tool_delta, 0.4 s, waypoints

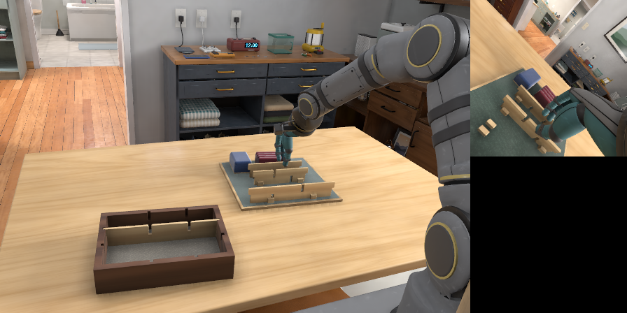R 147 427 886, 0 100 0, -26 0 97, 18, tips 13 24 104, 17 55 106, 3 55 105. Base. Camera 503, 3 43 90, 100 -6 0

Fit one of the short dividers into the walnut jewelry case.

R498499533500500500490t500506500i501492500m500496500
